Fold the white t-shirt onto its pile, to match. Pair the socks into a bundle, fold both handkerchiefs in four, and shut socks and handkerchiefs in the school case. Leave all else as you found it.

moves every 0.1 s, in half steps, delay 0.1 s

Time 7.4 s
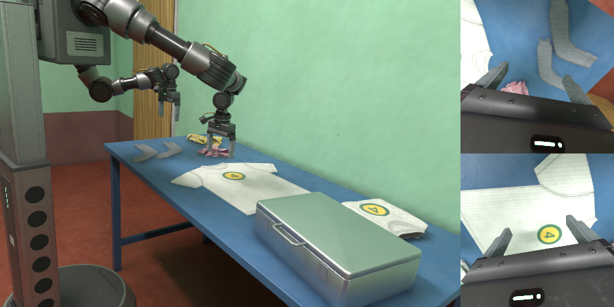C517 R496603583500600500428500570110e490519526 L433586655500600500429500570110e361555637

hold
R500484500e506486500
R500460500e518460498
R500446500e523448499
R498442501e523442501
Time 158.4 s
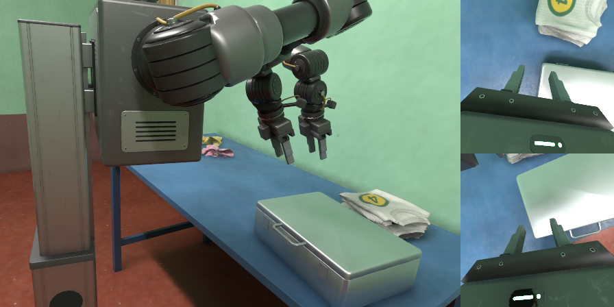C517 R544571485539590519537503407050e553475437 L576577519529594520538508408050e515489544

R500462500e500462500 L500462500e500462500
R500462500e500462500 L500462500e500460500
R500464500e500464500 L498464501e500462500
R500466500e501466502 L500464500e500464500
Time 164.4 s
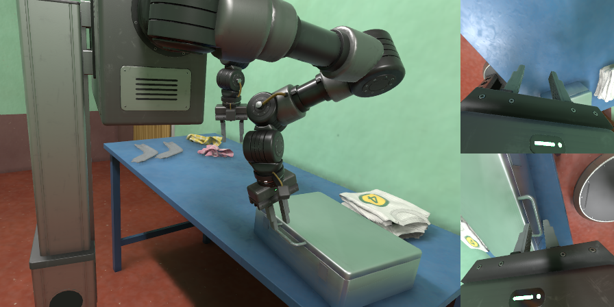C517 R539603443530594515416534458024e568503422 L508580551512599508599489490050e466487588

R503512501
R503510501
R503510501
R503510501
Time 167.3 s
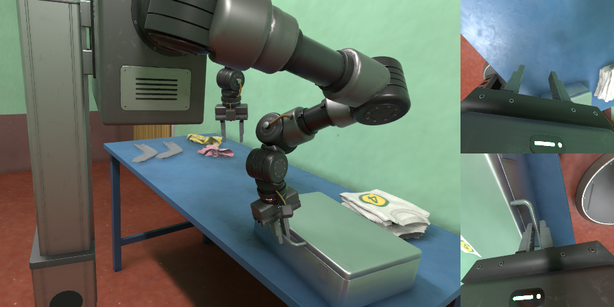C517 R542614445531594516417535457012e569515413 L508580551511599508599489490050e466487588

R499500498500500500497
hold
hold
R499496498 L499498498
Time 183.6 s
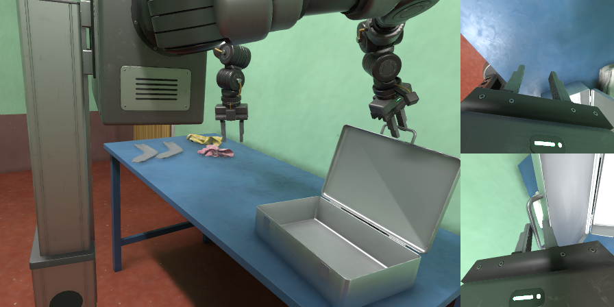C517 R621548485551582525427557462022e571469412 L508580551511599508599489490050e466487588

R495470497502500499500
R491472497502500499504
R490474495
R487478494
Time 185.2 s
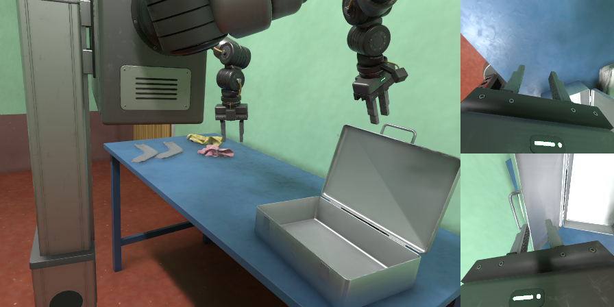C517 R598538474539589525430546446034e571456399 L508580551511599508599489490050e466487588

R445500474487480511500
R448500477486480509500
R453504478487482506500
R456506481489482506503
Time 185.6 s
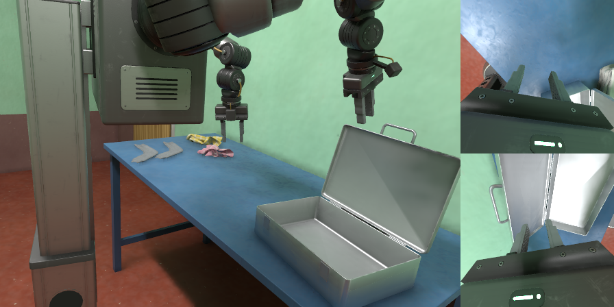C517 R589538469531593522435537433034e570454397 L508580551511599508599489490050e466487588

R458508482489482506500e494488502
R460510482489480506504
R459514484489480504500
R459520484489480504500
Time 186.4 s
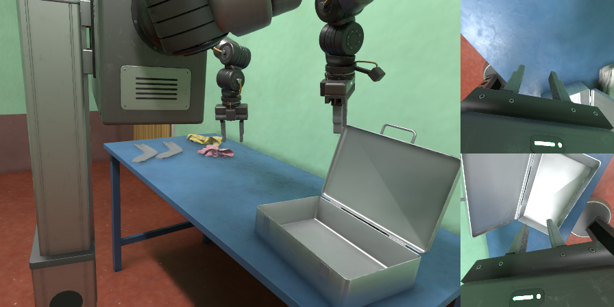C517 R570546462519597513458520411038e570453398 L508580551511599508599489490050e466487588

R463534485491478505500
R462538487491478505500
R465540488493476504500
R467542488493476504500e501516516
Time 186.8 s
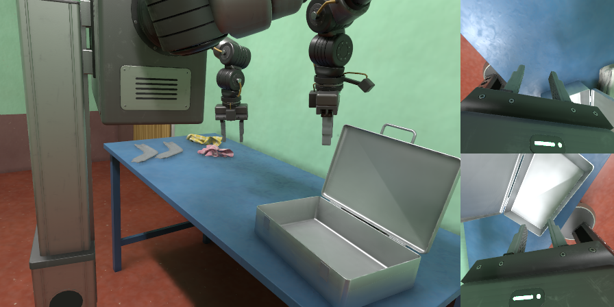C517 R563552459515598510471514405042e571456400 L508580551511599508599489490050e466487588

R467544488493476504500e502520518
R468544487492474503500
R467548490492474503503
R469550489493474504500
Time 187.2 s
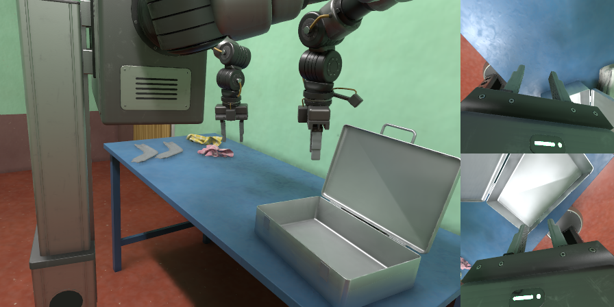C517 R556562457510599507489508401042e572461404 L508580551512599508599489490050e466487588

R470552491495474504500
R474548492497476503495
R484530495496484501500
hold
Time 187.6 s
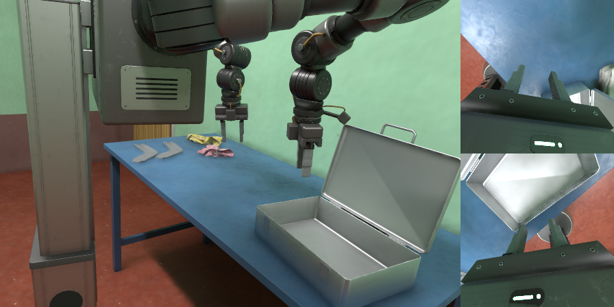C517 R550573455507600505507504400040e573469408 L508580551511599508599489490050e466487588

hold
hold
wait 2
B500500501
B500500505
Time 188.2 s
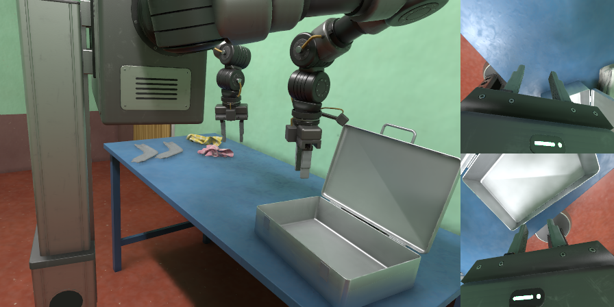C517 R550573455507600504508504400040e573470409 L508580551511599508599489490050e466487588

B500500512
B500500519
B500500525
B500500530
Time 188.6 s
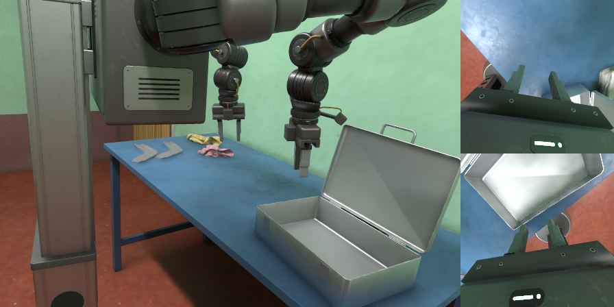C517 R549573458507600505511504401040e573470413 L504580552511599508599489494050e461487589

L498500501 B500500536
L498500501 B500500542
R498500501 B500500547
L498500501 B500500552
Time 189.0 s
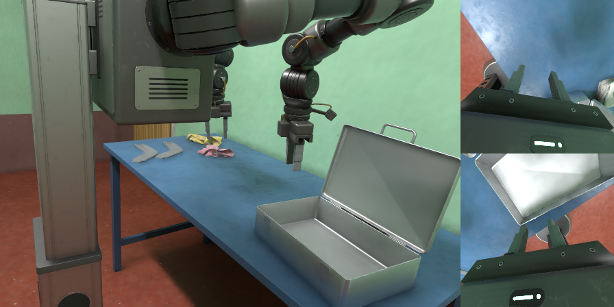C517 R546573469506600505522504402040e575470427 L491580558510599509599489504050e444487590

B500500557
R498500501500498500500 B500500562
B500500566
R500500500 L497500499 B500500570
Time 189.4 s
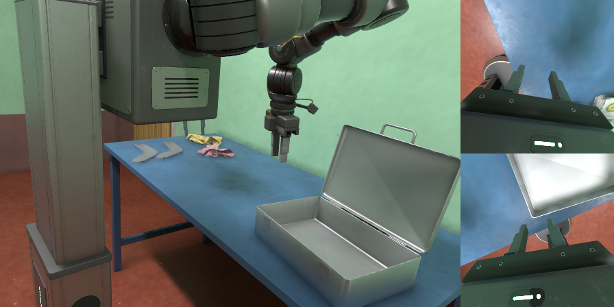C517 R538573487505600506538504408040e574470449 L469580565509599511597489521050e417487588

B500500573
B500500576
B500500579
B500500582
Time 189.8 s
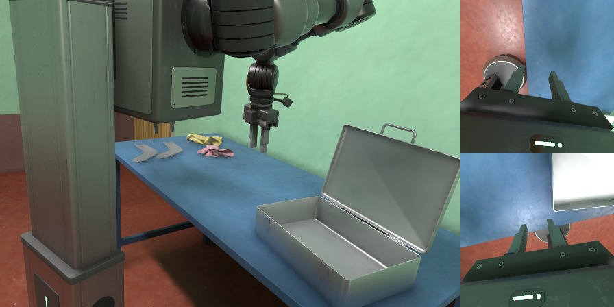C517 R524573506503600507558504418040e567471477 L439580567506599513590489541050e384487579

B500500582
B500500584
B500500585
L499498498 B500500587
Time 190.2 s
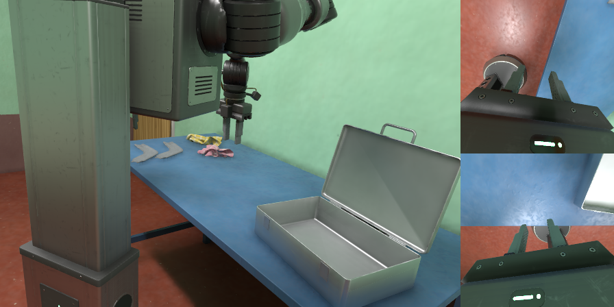C517 R503573524502600508576504435040e552471506 L406580563503599514577489562050e350487560

B500500586
B500500586
B500500585
B500500582
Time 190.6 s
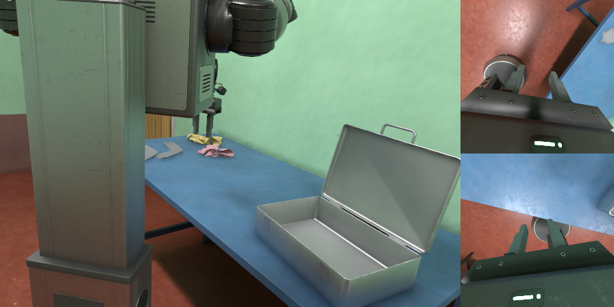C517 R474573538499600508592504460040e523471538 L370580546499599514556489582050e314487524

B500500582
B500500578
B500500577
B500500572
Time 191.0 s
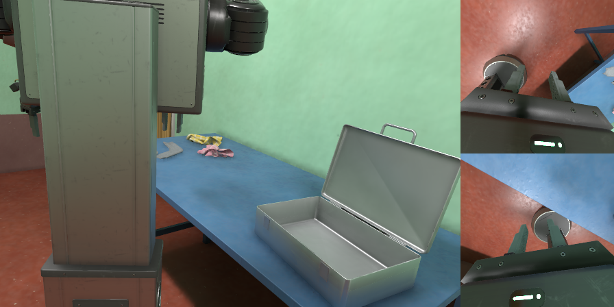C517 R451573542498600508598504480040e502471551 L347580528496599513537489592050e299487499

B500500569
B500500566
B500500562
L501500502 B500500557
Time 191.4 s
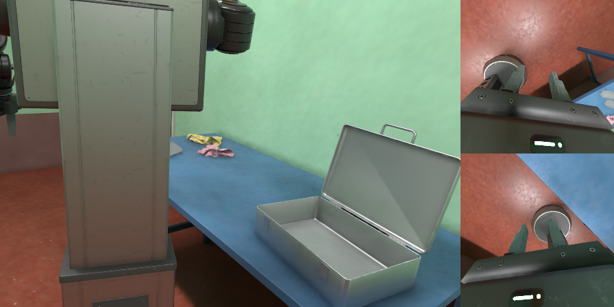C517 R428573541496600507600504501040e476471560 L330580506493599512517489598050e289487467

B500500552
B500500546
B500500541
L503498501 B500500536
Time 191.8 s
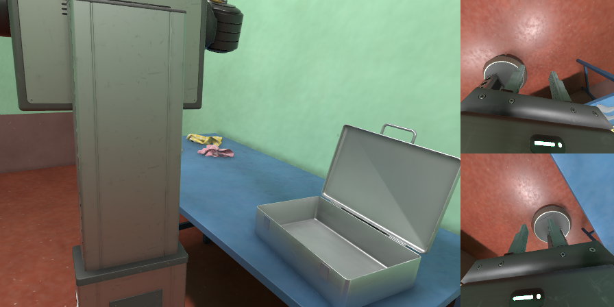C517 R411573538495600506598504517040e456471564 L319580488491599511501489599050e285487442

B500500529
R503500501 B500500523
B500500517
R503500501 L503500503 B500500512
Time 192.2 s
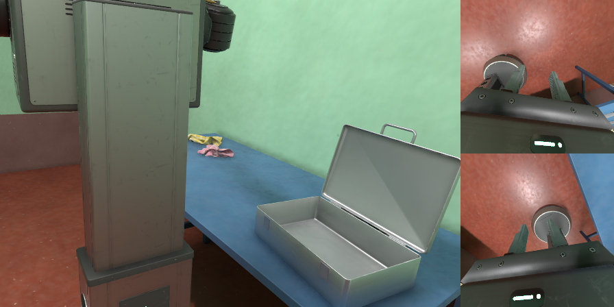C517 R401573534495600506596504527040e442471565 L314580475490599510491489599050e285487426

hold
B502500501
B507500500
R501500502 B514500500
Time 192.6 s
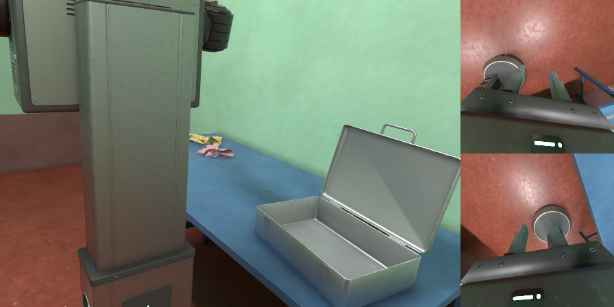C517 R399573534494600506596504528040e440471566 L314580474490599510490489599050e285487426

R499500503500502500500 B520500499
R497502505 B526500499
L497502503 B532500499
B538500500
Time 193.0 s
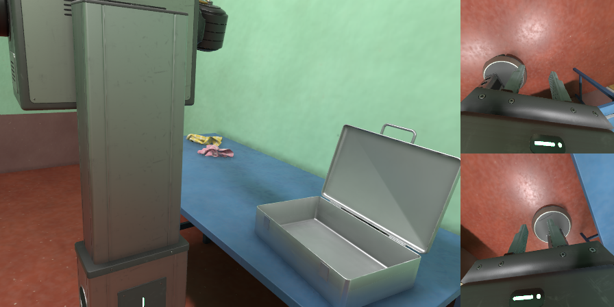C517 R395573540494600506596504528040e436470572 L310580480490599510490489599050e280487432

B543500500
B548500500
B552500500
B557500500
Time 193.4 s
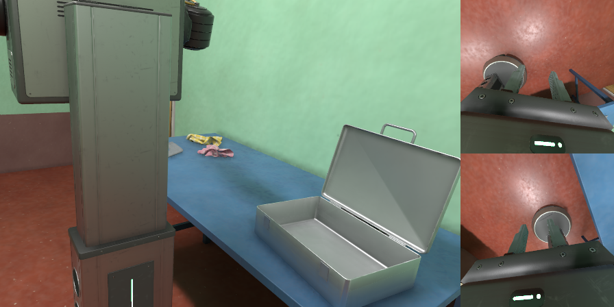C517 R383573558494600506596504527040e422470592 L298580498490599510490489599050e267487452

B561500500
B564500499
B566500499
B570500500
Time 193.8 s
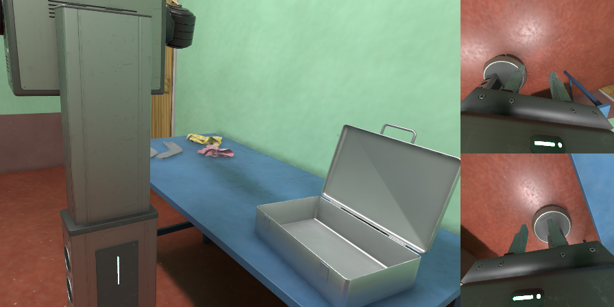C517 R370573577494600506596504527040e411470608 L284580517490599510490489599050e256487468

B571500500
B571500500
B573500500
B574500500
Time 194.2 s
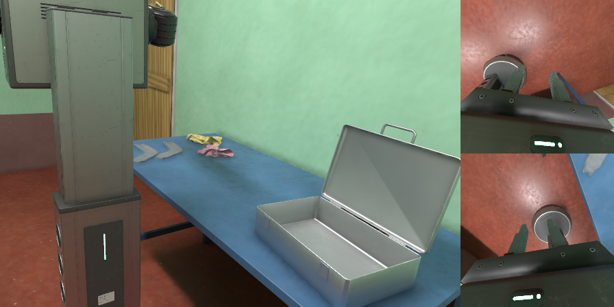C517 R351573606494600506596504527040e389471640 L265580546490599510490489599050e234487501

B572500500
R500500500 B571500500
B570500499
B568500499
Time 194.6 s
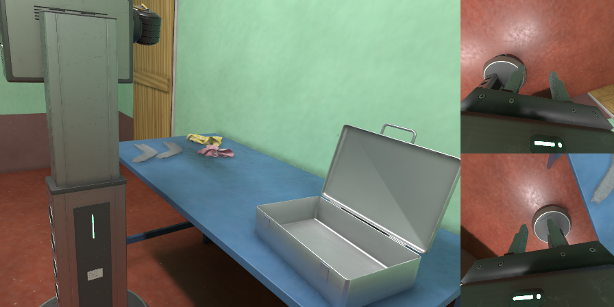C517 R335573629494600506596504527040e376470660 L249580569490599510490489599050e220487520

B567500500
B564500500
B559500500
B555500500
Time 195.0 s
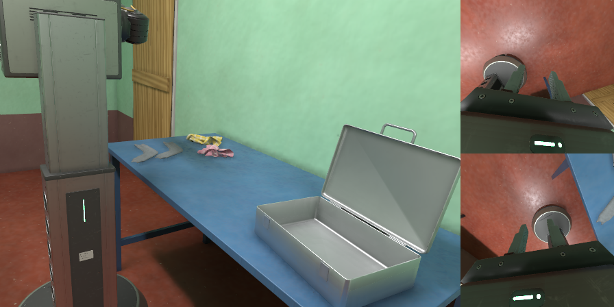C517 R319573653494600506596504527040e360470684 L233580593490599510490489599050e204487544

B551500500
B547500500
B540500500
B535500500
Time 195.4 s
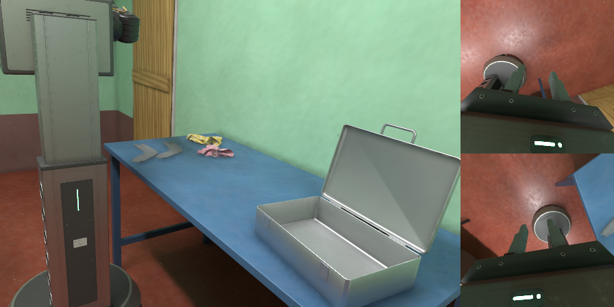C517 R305573673494600506596504527040e345471706 L219580613490599510490489599050e189487566

B530500500
B524500500
B517500500
B511500500
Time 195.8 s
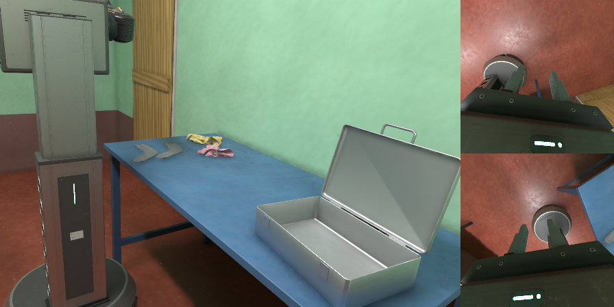C517 R299573682494600506596504527040e340471713 L213580622490599510490489599050e184487574

B506500499
B502500497
B500500492
B500500485
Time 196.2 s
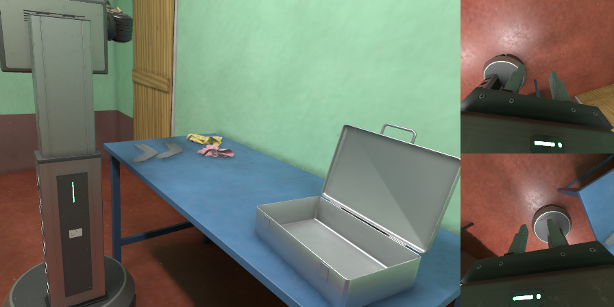C517 R297573685494600506596504527040e339471716 L211580625490599510491489599050e182487577

B501500477
L501500504 B502500471
B503500464
R503500501 B503500458
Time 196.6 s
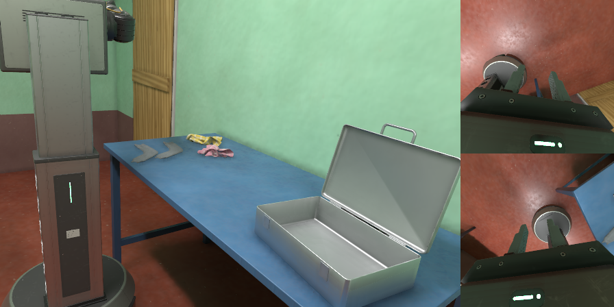C517 R305573688495600506598504519040e350471716 L215580635491599511498489599050e182487592

L503498501 B504500452
B504500446
B504500441
R503500501 L501500502 B504500437
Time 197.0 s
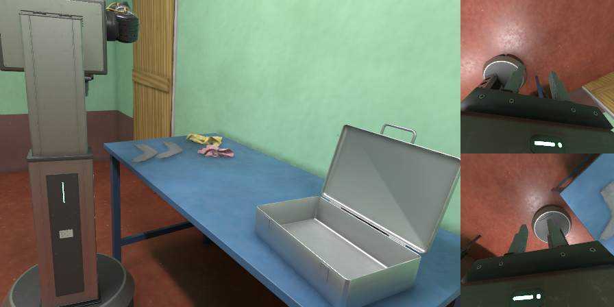C517 R318573693496600507600504507040e365470715 L222580652492599512511489599050e183487611

B505500432
B506500428
B506500424
L503500501 B506500422
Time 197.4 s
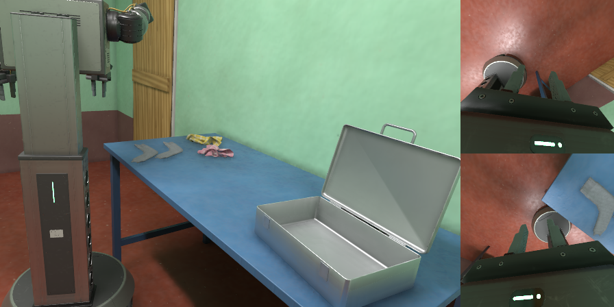C517 R340573697497600508599504487040e390470709 L237580677495599513531489595050e191487644

R502500499 B506499419
B506499417
B506499416
B506499416
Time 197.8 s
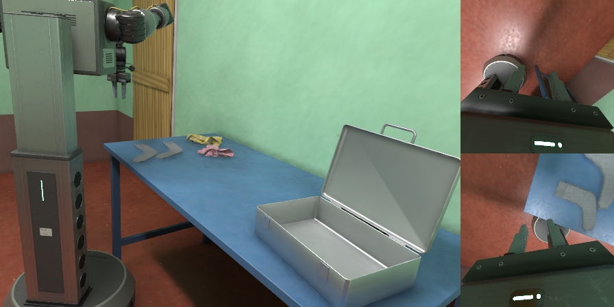C517 R370573695499600508592504460040e424470691 L265580704498599514555489583050e215487689

B506499415
B506499416
B506499417
B506499419
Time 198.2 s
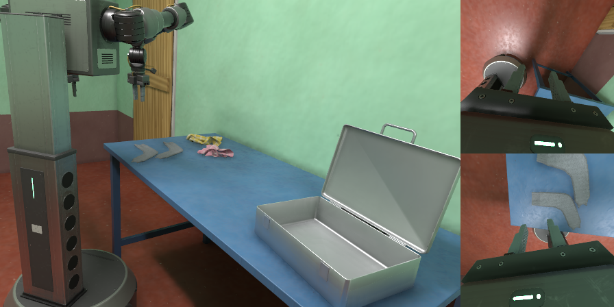C517 R393573688501600508580504441040e443470674 L293580719502599514572489568050e237487713

B506499421
B506499423
B505499428
B505500432
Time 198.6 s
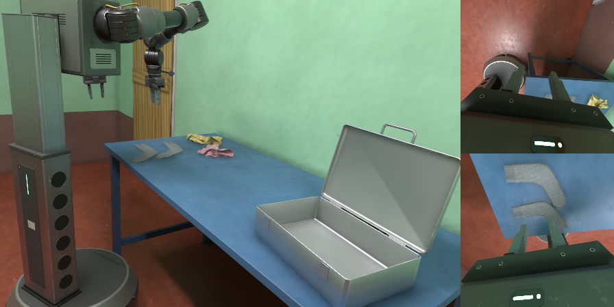C517 R418573673503600508562504421040e463470643 L330580730505599513588489547050e278487740

B505500435
B504500440
B504500444
B504500450
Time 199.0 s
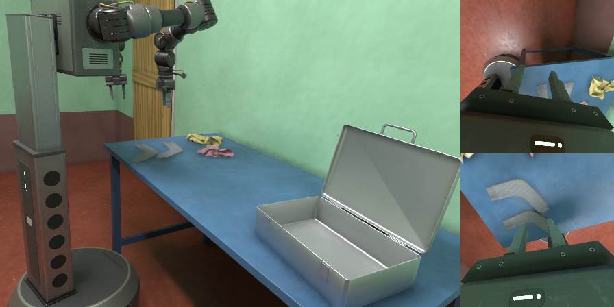C517 R432573658505600507546504411040e471470621 L357580731507599512595489529050e307487750

L497498499 B503500457
R498500501 B502500462
B502500469
L498500501 B502500476
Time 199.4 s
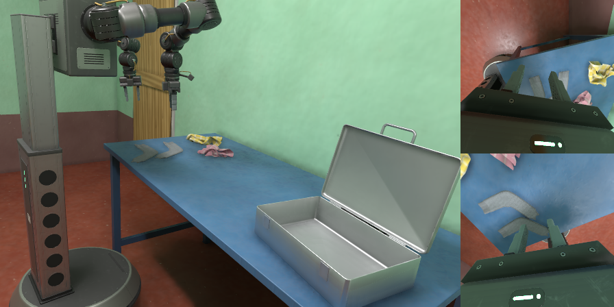C517 R440573648505600506535504406040e474471609 L373580729509599511598489518050e322487754

B501500482
R499500503 L498500501 B501500489
L496500501
hold
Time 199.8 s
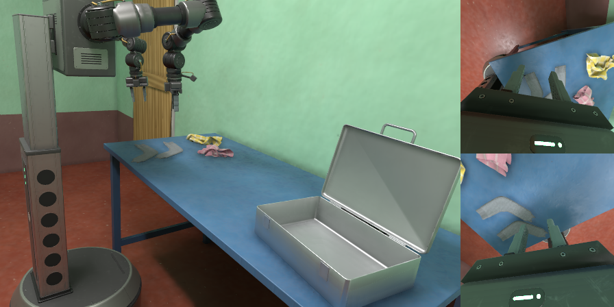C517 R443573643506600506530504405040e475471602 L381580727509599510599489512050e331487755

hold
hold
hold
R497504499500498500500 L503502495500498500497
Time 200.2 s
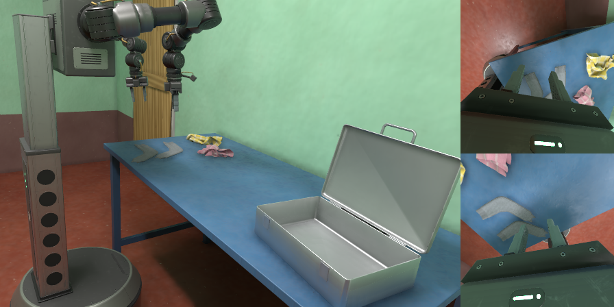C517 R442573643506600506530504405040e475471603 L380580727510599510599489512050e331487755

R478520497498488501500 L506518481498492501500
R456538495496478501503 L512534465496486501505
R446548495496474501500 L515542455494484502500
R446548495496472501500 L515542455494484500500
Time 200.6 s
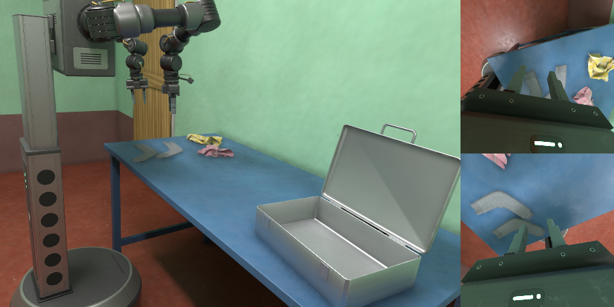C517 R436578642505600505540502408041e472476608 L382585722508599509598490519045e339491754

R449548493496474501495 L513540458496484499500
R451546493497474503500 L513538458496484501495
R452544495497474503500 L512538460496484501500
R454544496496476501505 L513538462496486501500
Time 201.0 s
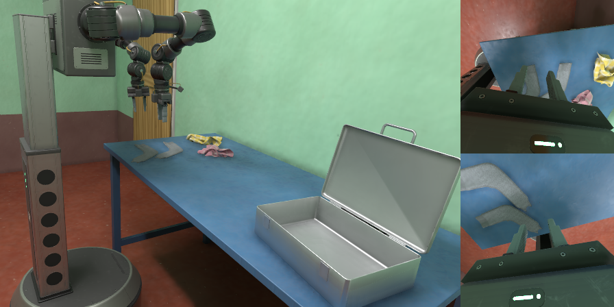C517 R427587641503600503555501417042e469484614 L385593714507600507595492530040e346497752

R459544497498478501500 L512538465496486501500
R461542496499478503500e473536526 L510538467496486501497
R463540495499478503500 L509536470496488501507
R467540494498478501500 L508534472496488501500e523524486
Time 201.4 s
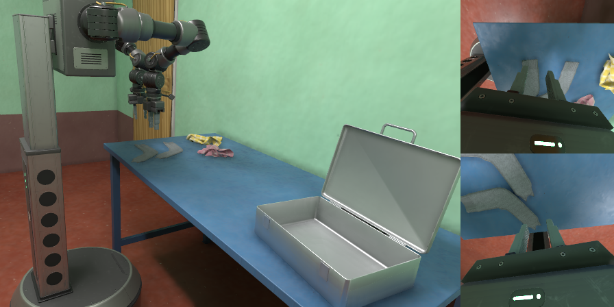C517 R418597641501600501569500427037e463492621 L387601707505600505591493540037e353504748

R469540495498480501500 L506534475496488501500
R472540497501480502500e485552505 L506536479498490501500
R477538499501482502500e492558496 L505534484498490501500
R480538498500482500500e491554497 L503532484499490503500
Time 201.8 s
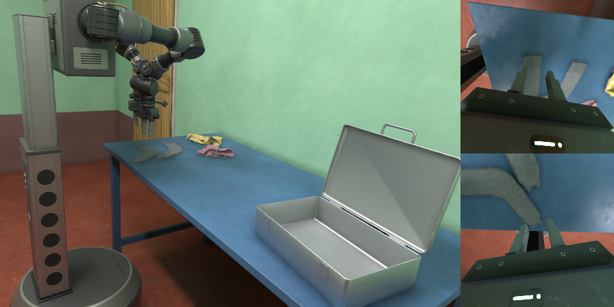C517 R411605640500600500579500439037e459501624 L389609701504600503588495548037e357510745

R483536499500484500500e489548497 L502530487499492503500
R485536499500484500500e491550492 L501532489498492501500
R485536499500484500500e489546493 L501532491498492501500
R485534499500484500500e487536498 L503530491498492501500
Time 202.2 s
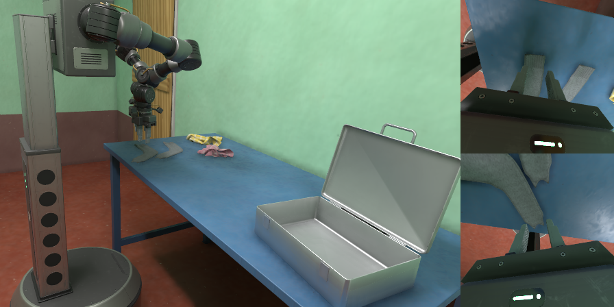C517 R407614639500600500586500449037e457512623 L389616699502600502584497554037e359516742

R487534498500486500500e487540494 L501528491498494501500
R489534499502486499500e492544488 L501528491499494503500
R489532499502488499500e491538490 L502528493501494502500
R489532499500488500500e487534494 L500528494500494500500
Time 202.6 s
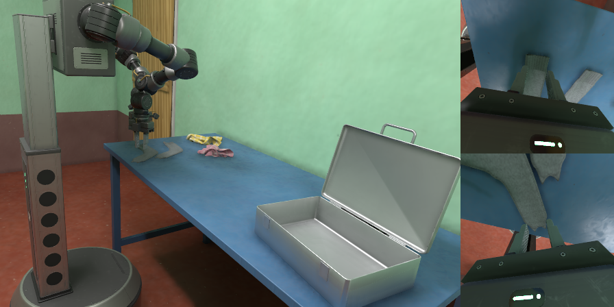C517 R404621639500600500591500459037e454521622 L390622697501600501581499558037e360521740

R492530501500488500500e490536489 L501526496500494500500
R491530499500488500500e492538484 L501526496498494501500
R496528499500490500500e493532485 L501526496498496501500
R498526501500490500500 L501524497500496500500
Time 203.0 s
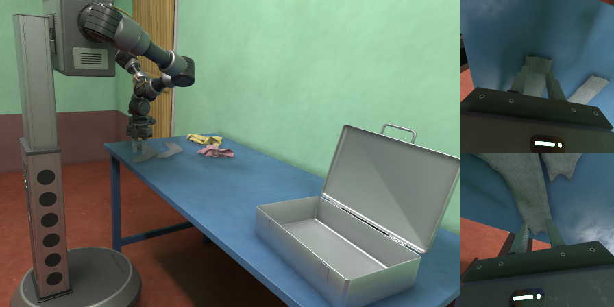C517 R402628639500600500595500468037e452529619 L390628696500600500579500562037e360525738

R500516500 L499514498
hold
hold
hold
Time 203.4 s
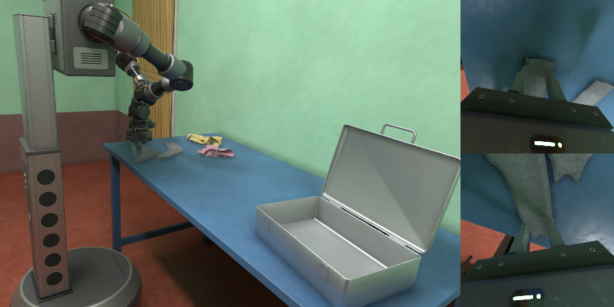C517 R402631639500600500596500472037e451532618 L390631695500600500578500563037e360527737

hold
hold
L503500501
hold
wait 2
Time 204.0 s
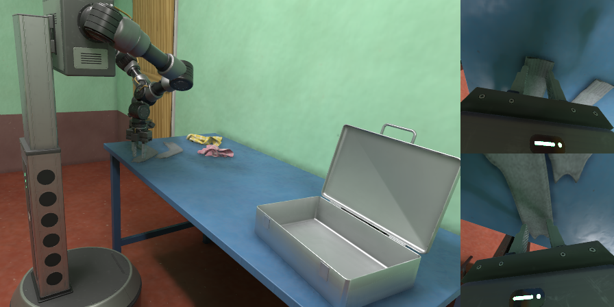C517 R402631639500600500596500472037e451532618 L390631696500600500578500563037e360527737

R499504498 L499504498
R499508498 L500508500
R500510500502498499500 L500510500
R500508500 L500508500
R500506500
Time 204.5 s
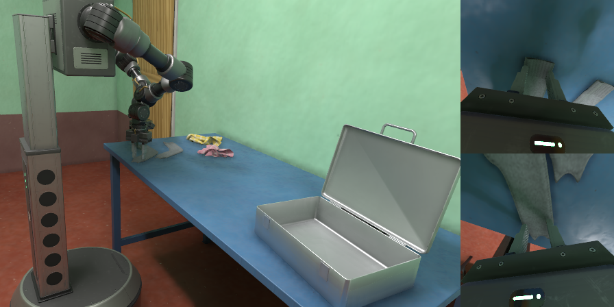C517 R402633639500600500596500473037e451533618 L390633696500600500578500563037e360528737

L499502498500500500497
R500500500500500500497 L499500498498500501509
R500498500500500500496
R500500500500500500514 L500500500500500500500
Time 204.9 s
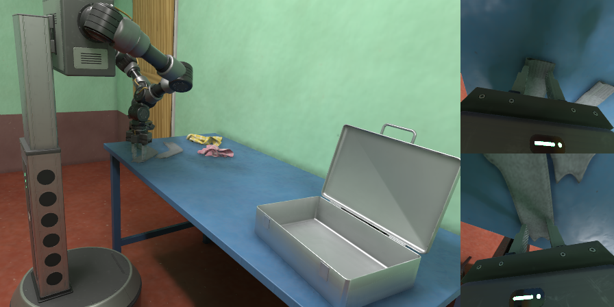C517 R402633639500600500596500473036e451533618 L390633695500600500578500563034e360528737

R500500500500500500503 L500500500
hold
hold
hold
